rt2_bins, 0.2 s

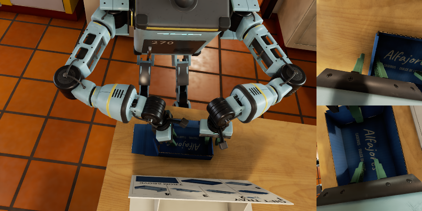R 505 -26 17, 5 43 -90, 99 -10 0, 30. L 522 123 22, 2 11 -99, -17 -98 -11, 28. Base. Camera 982 -192 942, -56 11 -82, 6 99 9

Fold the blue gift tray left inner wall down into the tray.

0 128 128 128 128 128 128 185 129 129 130 137 127 105 174 128 128 128
